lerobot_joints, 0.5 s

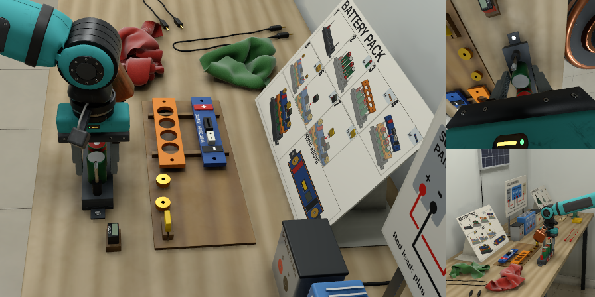R joints 4 -5 113 0 71 -96, 593 -38 57, 0 0 -100, -100 -4 0, 46. Camera 648 -741 719, 17 74 -65, 99 -13 11
{"j1.pos": 4.0, "j2.pos": -4.6, "j3.pos": 113.4, "j4.pos": -0.1, "j5.pos": 70.9, "j6.pos": -96.0, "grip.pos": 42}

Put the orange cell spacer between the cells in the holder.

{"j1.pos": 0.6, "j2.pos": -2.8, "j3.pos": 104.5, "j4.pos": 0.4, "j5.pos": 77.9, "j6.pos": -92.7, "grip.pos": 46}
